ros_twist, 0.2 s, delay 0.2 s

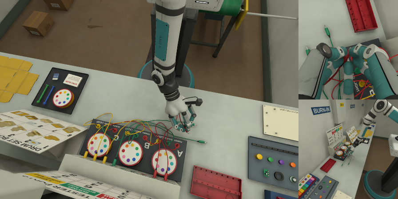R 630 194 151, 52 52 -68, 51 -83 -24, 17, tips 0 -17 147, 15 -4 146, 9 13 147, -10 14 147, -16 -6 147. Base. Camera 808 116 819, -37 -15 -92, -24 97 -6

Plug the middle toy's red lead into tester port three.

twist: {linear: {x: -0.057, y: 0.093, z: -0.096}, angular: {x: -0.05, y: 0.04, z: 0.92}}
gripper: {position: 0.014}
thumb: {thumb_x: 0.000, thumb_y: 0.000, thumb_z: 0.000}
index: {index_x: 0.000, index_y: 0.000, index_z: 0.000}
middle: {middle_x: 0.000, middle_y: 0.000, middle_z: 0.000}
ring: {ring_x: 0.001, ring_y: -0.008, ring_z: -0.002}
little: {little_x: 0.005, little_y: 0.000, little_z: 0.001}
cmd_vel: {linear: {x: 0.000, y: 0.000}, angular: {z: 0.00}}
